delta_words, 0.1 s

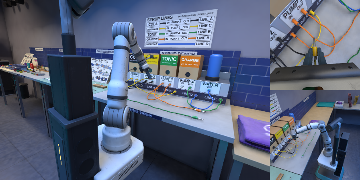R 128 184 1062, 49 87 7, 15 0 -99, 14. Base. Camera 348, 1 27 96, 100 -4 0

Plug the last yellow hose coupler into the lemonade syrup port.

R left 2 up 11 away 27 ccw 10 close 14 B500500500
